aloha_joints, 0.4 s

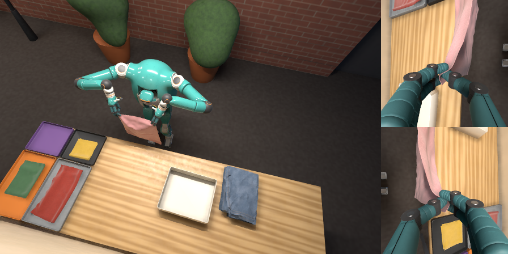R joints 76 67 -31 132 -91 89 -104, 396 -129 1142, 44 34 -83, 88 0 47, 0, tips 0 -3 145, 12 0 146, -12 6 147. L joints 76 74 -34 132 -89 83 -108, 399 145 1140, 44 -34 -83, -88 0 -47, 0, tips 0 4 145, 12 -1 146, -12 -5 147. Torso joints 486. Base. Camera 1098 512 2483, -48 -6 -87, -23 97 5
[1.330, 1.288, -0.589, 2.305, -1.554, 1.450, -1.880, 0.00, 0.000, 0.004, 0.145, 0.012, -0.001, 0.146, -0.012, -0.005, 0.147, 1.322, 1.177, -0.536, 2.303, -1.597, 1.554, -1.824, 0.00, 0.000, -0.003, 0.145, 0.012, 0.000, 0.146, -0.012, 0.006, 0.147, 0.486, 0.000, 0.000, 0.000]

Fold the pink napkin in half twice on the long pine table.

[1.276, 1.309, -0.588, 2.353, -1.577, 1.419, -1.866, 0.00, 0.000, -0.021, 0.129, 0.012, 0.018, 0.135, -0.012, 0.016, 0.136, 1.269, 1.185, -0.546, 2.330, -1.632, 1.525, -1.826, 0.00, 0.000, 0.023, 0.128, 0.012, -0.020, 0.135, -0.012, -0.017, 0.135, 0.486, 0.000, 0.000, 0.000]
